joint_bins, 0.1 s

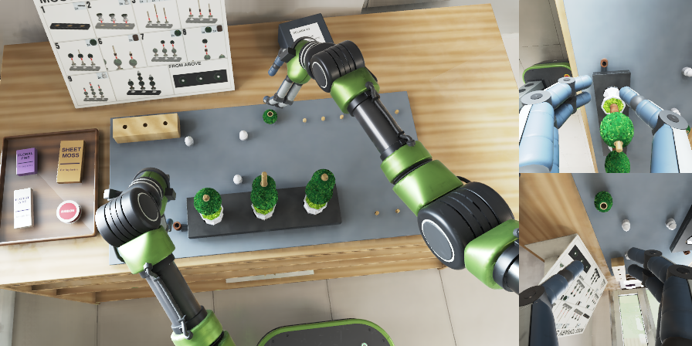R joints -22 42 45 1 -39 -140, 746 110 178, 7 49 -87, -99 14 -1, 54, tips 0 -37 146, 12 35 147, -12 35 147. L joints 25 0 111 23 -78 147, 490 366 168, 0 -1 -100, 99 -17 1, 34, tips 0 26 146, 12 -25 146, -12 -25 147. Torso joints 715. Camera 230 193 1082, 33 -3 -94, -11 -99 -1

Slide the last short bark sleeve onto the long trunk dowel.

128 129 127 128 129 128 109 128 128 128 128 128 128 128 128 128 128 128 128 128 128 128 68 128 128 128 128 128 128 128 128 128 121
